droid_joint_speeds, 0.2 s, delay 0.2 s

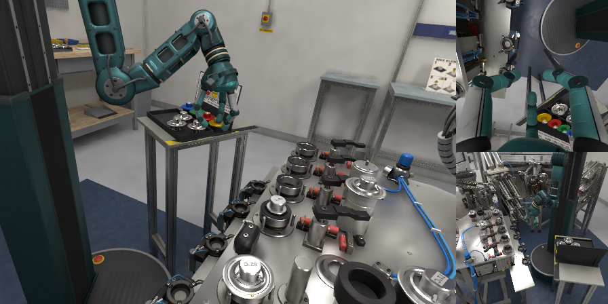R joints -11 0 133 -34 -106 -138, 370 0 89, -1 1 -100, -67 74 1, 46, tips 0 -31 152, 27 15 153, -27 16 153. Torso joints 777. Base. Camera 313 -699 338, 13 89 -43, 99 -9 10

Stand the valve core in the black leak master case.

[0.75, 0.36, -0.38, 0.10, 0.06, -0.07, 0.69, 0.000, 0.000, 0.000, 0.000, 0.000, 0.000, 0.000, 0.000, 0.000, 0.000, 0.000, 0.000, 0.00]
